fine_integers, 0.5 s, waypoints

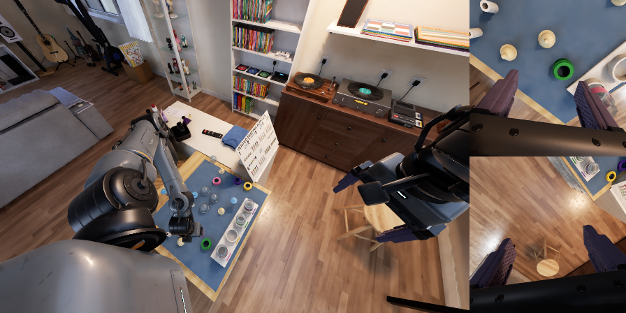R 461 47 1424, 0 0 -100, 0 100 0, 94. L 70 269 933, -1 1 -100, 92 -40 -1, 78. Base. Camera 191 66 1738, 25 53 -81, 91 -42 0
46066,4733,142433,2,-31413,-29,9400,7049,26877,93308,-26202,-17155,51,7806,0,0,0

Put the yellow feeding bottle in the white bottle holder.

46078,4721,142435,0,-31417,1,9400,-4710,41545,92234,-26299,-17173,12,7806,1,-16,-1
